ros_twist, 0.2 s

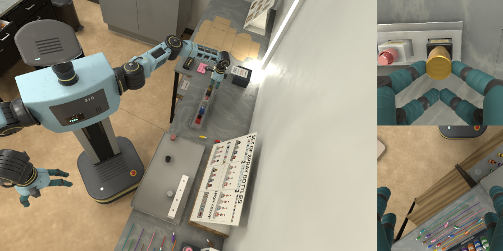R 357 -201 399, 0 0 -100, 0 100 0, 112, tips 19 -66 131, 19 66 131, -19 66 131, -19 -66 131. L 73 758 121, 1 -1 -100, -61 79 -1, 24, tips 19 18 131, 19 -21 131, -19 -7 128, -19 6 127. Base. Camera 711 15 1198, -37 35 -86, 51 85 13

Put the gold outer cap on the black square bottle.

right_twist: {linear: {x: 0.000, y: 0.000, z: 0.000}, angular: {x: 0.00, y: 0.00, z: 0.00}}
right_gripper: {position: 0.112}
right_thumb: {thumb_x: 0.000, thumb_y: 0.000, thumb_z: 0.000}
right_index: {index_x: 0.000, index_y: 0.000, index_z: 0.000}
right_middle: {middle_x: 0.000, middle_y: 0.000, middle_z: 0.000}
right_ring: {ring_x: 0.000, ring_y: 0.000, ring_z: 0.000}
left_twist: {linear: {x: -0.001, y: 0.000, z: -0.033}, angular: {x: 0.00, y: 0.00, z: 0.00}}
left_gripper: {position: 0.008}
left_thumb: {thumb_x: 0.000, thumb_y: 0.000, thumb_z: 0.000}
left_index: {index_x: 0.000, index_y: 0.000, index_z: 0.000}
left_middle: {middle_x: 0.000, middle_y: -0.005, middle_z: 0.000}
left_ring: {ring_x: 0.000, ring_y: 0.009, ring_z: 0.001}
cmd_vel: {linear: {x: 0.000, y: 0.000}, angular: {z: 0.00}}
